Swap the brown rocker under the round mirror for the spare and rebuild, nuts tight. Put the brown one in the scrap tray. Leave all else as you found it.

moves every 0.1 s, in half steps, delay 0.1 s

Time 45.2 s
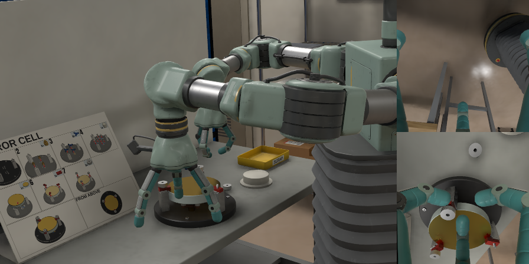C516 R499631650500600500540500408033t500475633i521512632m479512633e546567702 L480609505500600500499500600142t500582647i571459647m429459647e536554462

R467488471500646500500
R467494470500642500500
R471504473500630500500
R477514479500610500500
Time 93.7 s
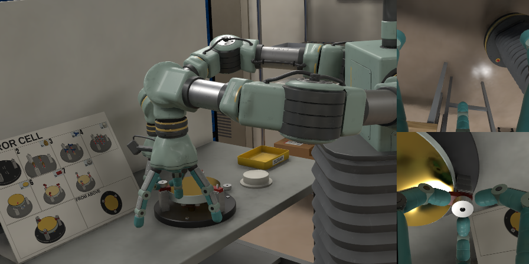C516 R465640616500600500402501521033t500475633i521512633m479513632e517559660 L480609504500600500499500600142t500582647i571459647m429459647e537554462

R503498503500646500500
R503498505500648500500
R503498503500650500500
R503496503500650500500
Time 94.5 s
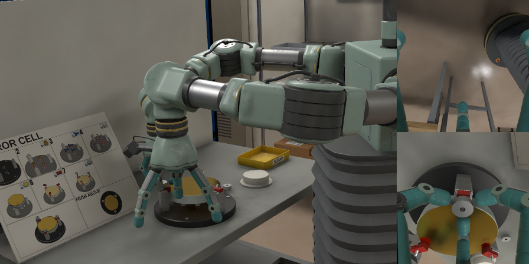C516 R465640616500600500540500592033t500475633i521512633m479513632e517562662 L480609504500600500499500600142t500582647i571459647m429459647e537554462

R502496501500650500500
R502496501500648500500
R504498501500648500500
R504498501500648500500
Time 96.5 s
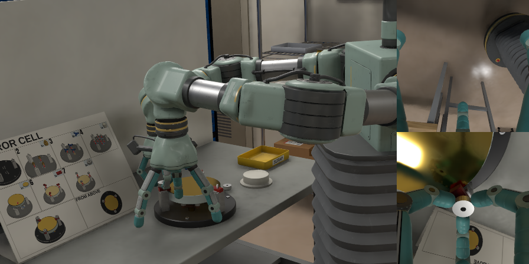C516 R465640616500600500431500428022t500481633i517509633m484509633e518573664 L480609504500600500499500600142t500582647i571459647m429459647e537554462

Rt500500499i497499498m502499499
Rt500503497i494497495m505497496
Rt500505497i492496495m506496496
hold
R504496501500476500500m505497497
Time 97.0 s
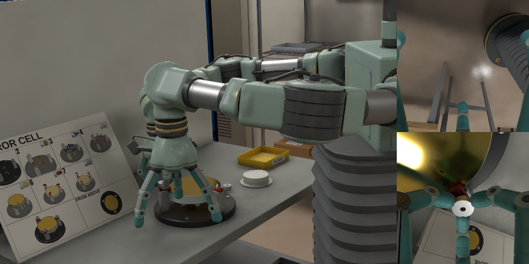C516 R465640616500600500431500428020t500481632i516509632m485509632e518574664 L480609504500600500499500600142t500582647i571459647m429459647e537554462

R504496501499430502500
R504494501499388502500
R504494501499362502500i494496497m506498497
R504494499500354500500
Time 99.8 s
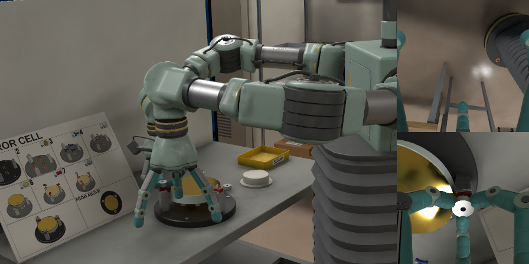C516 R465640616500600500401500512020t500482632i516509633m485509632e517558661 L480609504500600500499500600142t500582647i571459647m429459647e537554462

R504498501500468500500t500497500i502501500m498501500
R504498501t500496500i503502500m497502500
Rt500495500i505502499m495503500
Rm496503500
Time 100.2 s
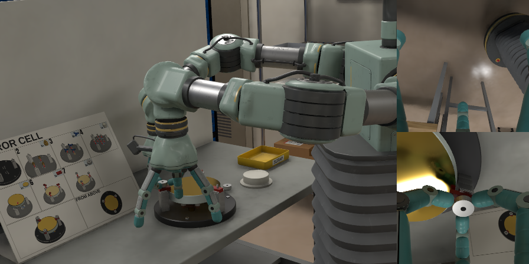C516 R465640616500600500400500492027t500478632i519511633m482510632e517558660 L480609504500600500499500600142t500582647i571459647m429459647e537554462

hold
Ri501501500
hold
R502498501500526500500
R502498501500570500500
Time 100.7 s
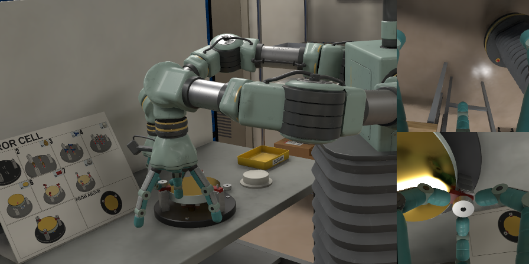C516 R465640616500600500400500492034t500475632i522512632m478512632e517558660 L480609504500600500499500600142t500582647i571459647m429459647e537554462

R502496501500612500500
R504496501500638500500
R504496501500646500500
R504496501500648500500
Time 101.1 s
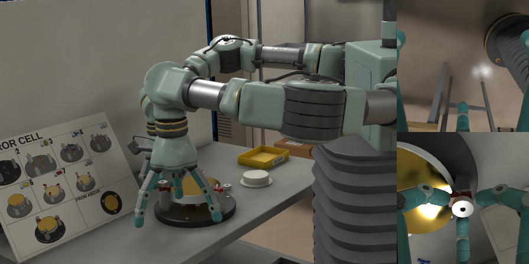C516 R465640616500600500413500549034t500475632i522513632m478512632e517559661 L480609504500600500499500600142t500582647i571459647m429459647e537554462

R503498503500648500500
R501498502500650500500
R501498502500650500500
R502498501500650500500
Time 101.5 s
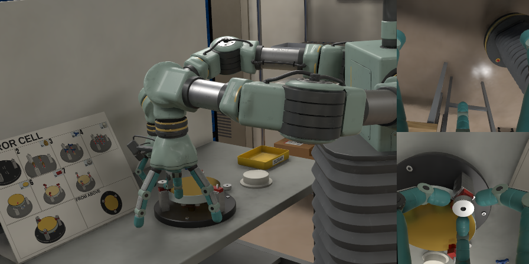C516 R465640616500600500478500597034t500475632i522513632m478512632e517560661 L480609504500600500499500600142t500582647i571459647m429459647e537554462

R504498501500650500500
R503498503500650500500
R501498502500650500500
R501498502500650500500
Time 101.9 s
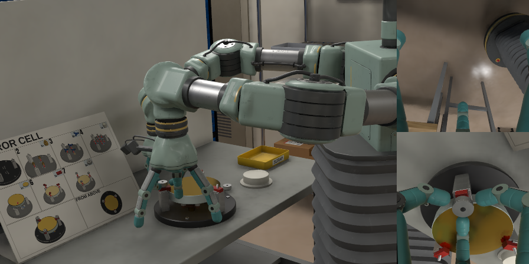C516 R465640616500600500558500582034t500475632i522513632m478512632e517562662 L480609504500600500499500600142t500582647i571459647m429459647e537554462

R502498501500648500500
R504498501500648500500
R504498501500648500500
R504496501500650500500
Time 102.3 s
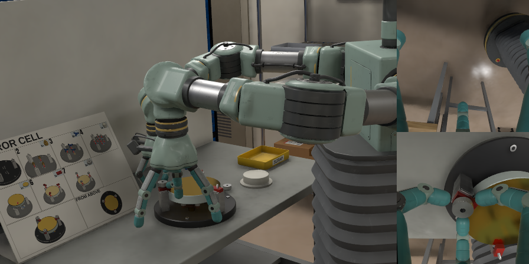C516 R465640616500600500599500512034t500475632i522513632m478512632e517564662 L480609504500600500499500600142t500582647i571459647m429459647e537554462

R504496501500650500500
R504496499500650500500
R504498499500650500500
R504498501500650500500
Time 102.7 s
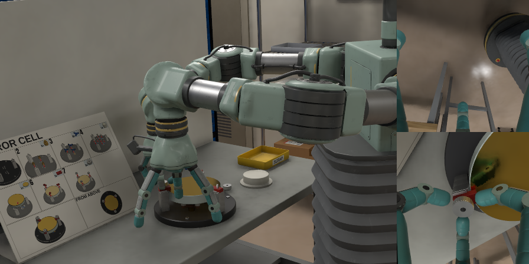C516 R465640616500600500575500434034t500475632i522513632m478512632e517567663 L480609504500600500499500600142t500582647i571459647m429459647e537554462

R504496501500650500500
R504496501500650500500
R504496501500648500500
R504496501500648500500
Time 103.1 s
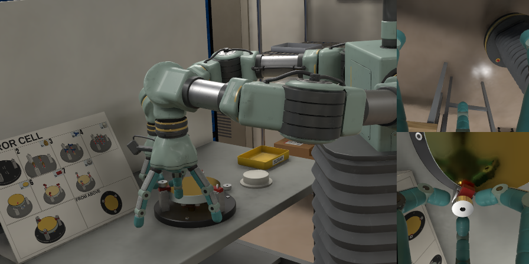C516 R465640616500600500501500400034t500475632i522513632m478512632e518570664 L480609504500600500499500600142t500582647i571459647m429459647e537554462

R503498503498632499500t500506500i496498500m504498500
R503498503498600499500
R501498502500562500500i496498500m504498500
R504498501500532500500t500503500i496498500m504498500
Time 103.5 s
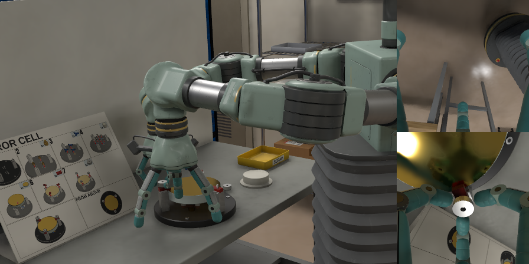C516 R465640617500600500437500422026t500480632i519511632m481511633e518572664 L480609504500600500499500600142t500582647i571459647m429459647e537554462

Rt500502500i496498500m504498500
Rt500503500i500500501m502499500
Rt500499500i499499499m502499499
Rt500502498i495497496m505497496
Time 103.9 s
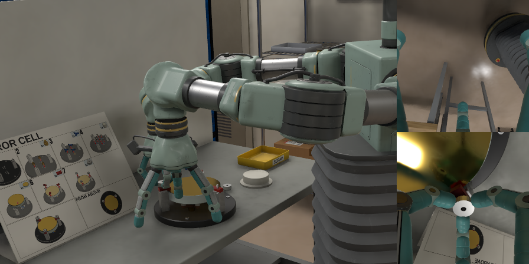C516 R466640617500600500430500428023t500481633i517510633m483510633e518572664 L480609504500600500499500600142t500582647i571459647m429459647e537554462

Rt500504496i491495494m509495494
Rt500504497i492496495m508495495
R502496501500474500500
R502496501500430500500
R502496501500388500500
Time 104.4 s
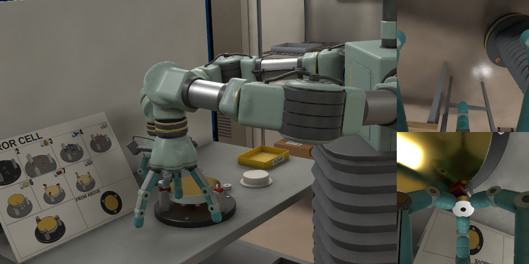C516 R465640616500600500440500420020t500482631i516509632m484508632e518572664 L480609504500600500499500600142t500582647i571459647m429459647e537554462

R502498501499364502500
R501498502499354502500t500504498m508497495
R501498502499352502500i493495496m509497495
R501498502500350500500
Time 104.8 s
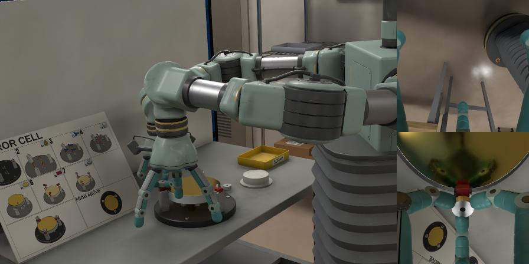C516 R465640616500600500503500400020t500482631i515509631m484508632e518569664 L480609504500600500499500600142t500582647i571459647m429459647e537554462

R502496501500350500500
R502496501500350500500
R502496501499350502500
R502496501499350502500
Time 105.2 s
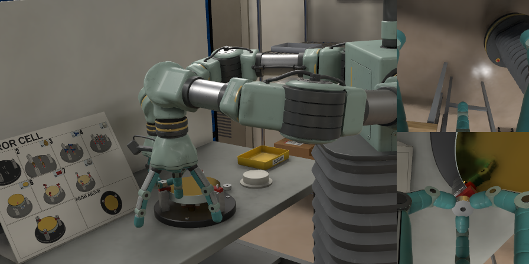C516 R465640616500600500576499435020t500482631i516509632m484508632e517566663 L480609504500600500499500600142t500582647i571459647m429459647e537554462

R503496503499350502500
R503496503500350500500
R503498503500350500500
R501496502500350500500
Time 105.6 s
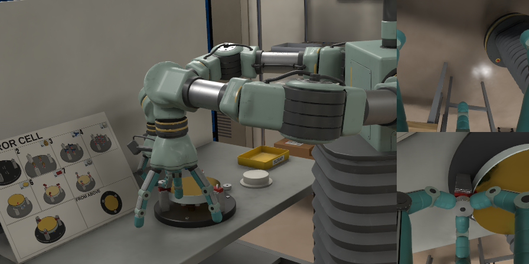C516 R465640616500600500599500513020t500482631i515509632m484508632e517564662 L480609504500600500499500600142t500582647i571459647m429459647e537554462

R504496501499350502500
R504496501499352502500
R504498501499352502500
R504498501500352500500
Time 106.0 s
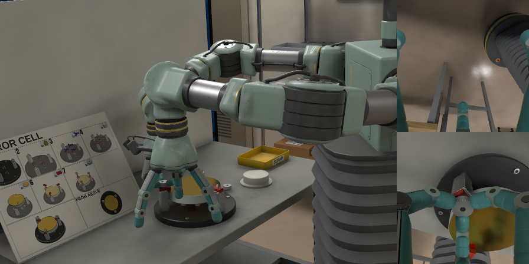C516 R465640616500600500557500582020t500482632i515509632m484508632e517561662 L480609504500600500499500600142t500582647i571459647m429459647e537554462

R504498501500350500500
R504498501500350500500
R504498501500350500500
R504498501500350500500
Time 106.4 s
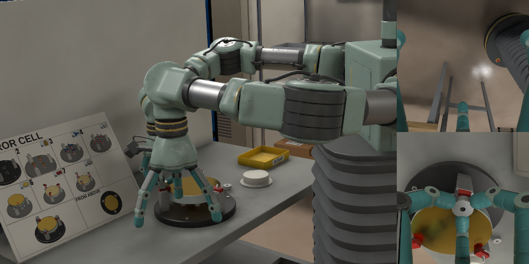C516 R465640616500600500467500594020t500482632i516509632m484508632e517560661 L480609504500600500499500600142t500582647i571459647m429459647e537554462

R504498501499350502500
R504496501499350502500
R504496501500350500500
R504496499500368500500t500502499i496497498m505498498
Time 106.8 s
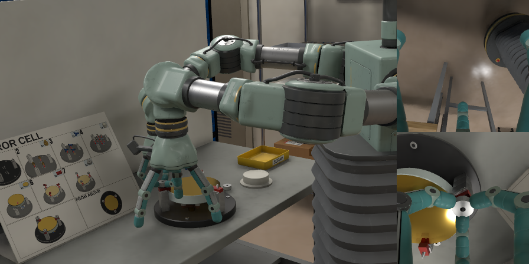C516 R465640616500600500412500548020t500482632i516509632m484508632e517558661 L480609504500600500499500600142t500582647i571459647m429459647e537554462

R504496499500400500500t500500499i499500500m500499500
R504498499500438500500t500498500i501501500m499501500
R504498499500468500500t500497500i503501500m498502500
Rt500496500i504501499m498502499
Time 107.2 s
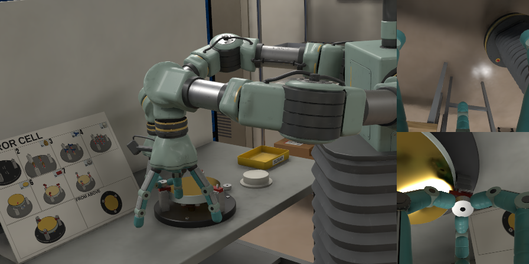C516 R465639616500600500400500495023t500480631i516510632m482509633e517558660 L480609504500600500499500600142t500582647i571459647m429459647e537554462

Rt500496501i505502500m497503500
Rm497503500
Rt500498501
R503498503500508500500
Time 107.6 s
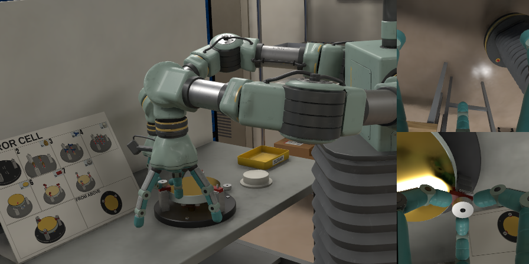C516 R466640616500600500400500492032t500476632i521512632m479512632e517558660 L480609504500600500499500600142t500582647i571459647m429459647e537554462

R503496503500546500500
R501496502500592500500
R501496502500628500500
R501498502500644500500
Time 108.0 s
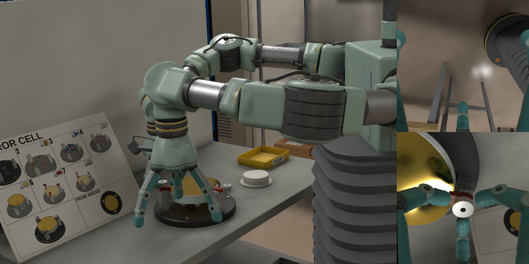C516 R465639616500600500402500521033t500475633i521512632m478513632e517558660 L480609504500600500499500600142t500582647i571459647m429459647e537554462

R503498503500648500500
R503498503500648500500
R503498503500650500500
R503498503500650500500
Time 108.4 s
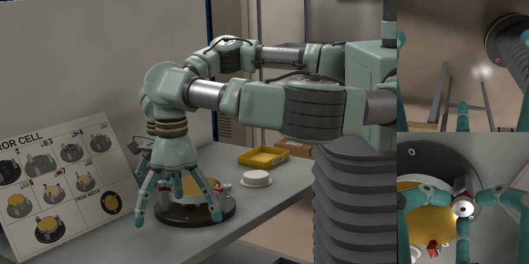C516 R465640616500600500449500586033t500475633i521512632m478513632e517560661 L480609504500600500499500600142t500582647i571459647m429459647e537554462

R502498501500650500500
R502498501500650500500
R504498501500650500500
R503496503500650500500
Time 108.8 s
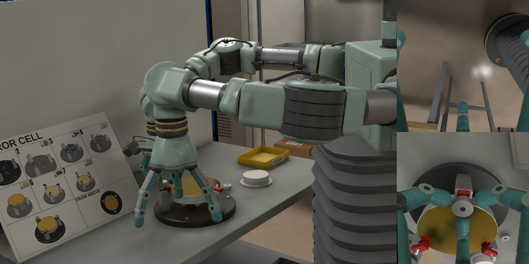C516 R465640616500600500530500595033t500475633i522512632m478513632e517561661 L480609504500600500499500600142t500582647i571459647m429459647e537554462

R503496503500648500500
R504496501500648500500
R504498501500648500500
R504498501500650500500
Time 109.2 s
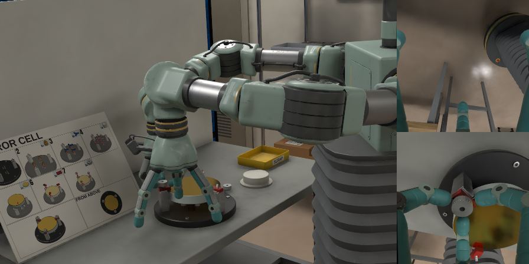C516 R465639616500600500591500542033t500475633i521512632m478513632e517563662 L480609504500600500499500600142t500582647i571459647m429459647e537554462

R504498501500650500500
R504498501500650500500
R502498499500650500500
R502498501500650500500
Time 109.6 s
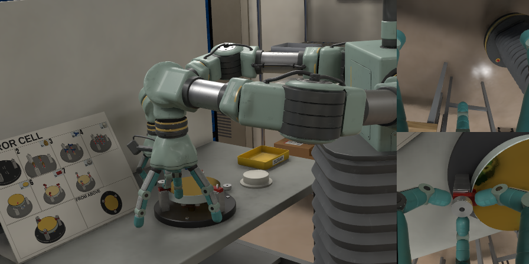C516 R465639616500600500592500461033t500475633i522512632m478513632e517565663 L480609504500600500499500600142t500582647i571459647m429459647e537554462

R502498501500650500500
R503496503500648500500
R503496503500648500500
R504498501498650499500
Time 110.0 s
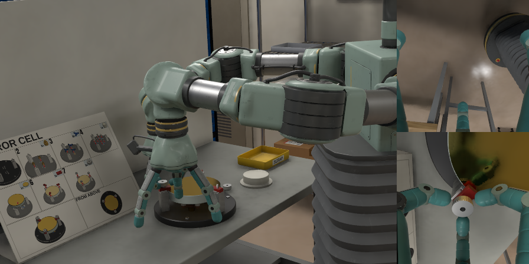C516 R465639616500600500533500405033t500475633i522512632m478513632e518568664 L480609504500600500499500600142t500582647i571459647m429459647e537554462

R504498501498650499500
R502498501500644500500t500505500i497498500m504498500
R504498501500616500500t500506500i496498500
R502498501500582500500m504498500
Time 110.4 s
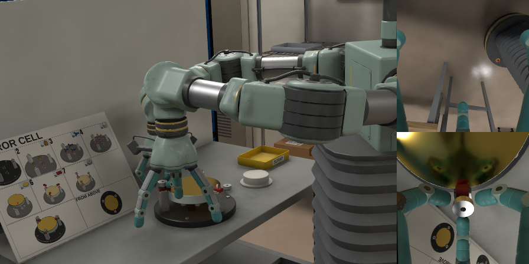C516 R465639616500600500453500412030t500478633i520512632m480512633e518571664 L480609504500600500499500600142t500582647i571459647m429459647e537554462

R502498501500546500500t500504500i496498500m504498500
Rt500501500i496498500m504497500
Rt500498500i500500501m504497500
Rt500500499i498499499m502499499
